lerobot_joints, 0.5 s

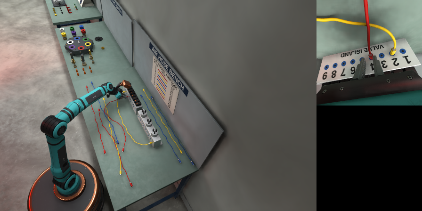R joints -26 9 100 -37 43 60, 812 260 73, 65 -14 -74, 21 98 0, 21. Base. Camera 204 -811 1450, 45 45 -77, 78 -62 9
{"j1.pos": -25.8, "j2.pos": 8.6, "j3.pos": 99.6, "j4.pos": -37.4, "j5.pos": 42.7, "j6.pos": 59.6, "grip.pos": 19, "forward.pos": 0.0, "left.pos": 0.0, "turn_left.pos": 0.0}

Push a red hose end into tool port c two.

{"j1.pos": -26.3, "j2.pos": 3.0, "j3.pos": 102.8, "j4.pos": -42.6, "j5.pos": 56.5, "j6.pos": 76.4, "grip.pos": 22, "forward.pos": -0.1, "left.pos": 0.1, "turn_left.pos": 0.0}
